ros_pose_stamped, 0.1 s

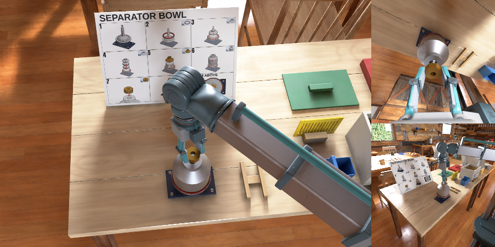R 560 -486 997, -9 19 -98, -90 -45 0, 36. Camera 652 -24 1942, -8 -50 -86, -99 11 2
pose: {position: {x: 0.5600, y: -0.4858, z: 0.9965}, orientation: {x: -0.845, y: 0.524, z: 0.089, w: 0.056}}
gripper: {position: 0.0363}

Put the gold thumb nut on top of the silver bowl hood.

pose: {position: {x: 0.5611, y: -0.4867, z: 0.9905}, orientation: {x: -0.845, y: 0.524, z: 0.089, w: 0.056}}
gripper: {position: 0.0266}
